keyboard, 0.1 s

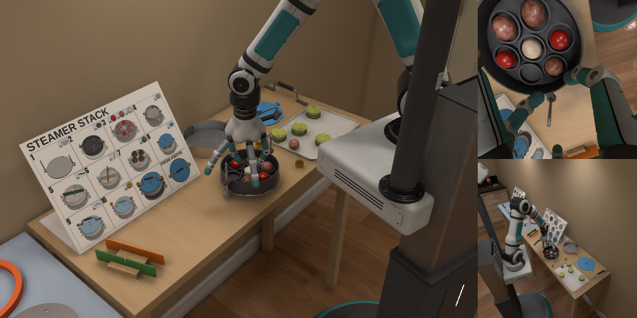R 5 777 1072, 0 100 1, -41 0 -91, 158, tips 0 -119 127, 25 -8 146, 69 94 130, -67 93 131, -26 -8 147. Base. Camera 1763, -1 58 81, 100 2 0

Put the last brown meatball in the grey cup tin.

> d3 r9 w5 e3
